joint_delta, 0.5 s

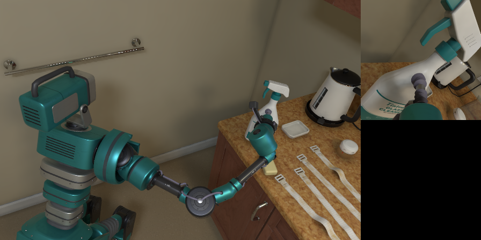R joints 147 105 -92 75 -52 41 -101, 426 -620 1093, 99 -3 -14, 10 -60 80, 0. Torso joints 310. Camera -399 -554 1778, 67 23 -71, 36 -93 4

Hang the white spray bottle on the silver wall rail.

R497500511504492497512500
